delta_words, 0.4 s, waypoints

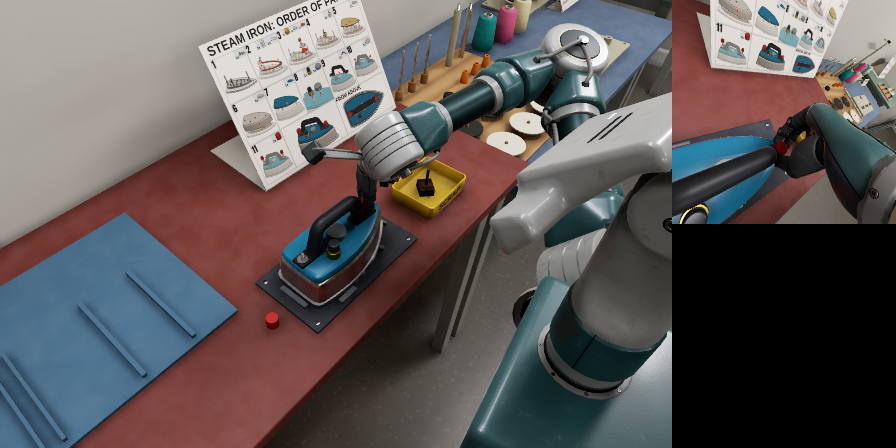R 56 604 632, 0 100 0, 1 0 100, 11, tips 14 31 124, 24 57 126, 6 57 125, -10 42 56, -22 42 51. Base. Camera 707, 0 72 69, 100 0 0

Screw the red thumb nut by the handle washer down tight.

R right 0 tipaway 0 open 6t500496500i500503500m500502500r499501500l501499500
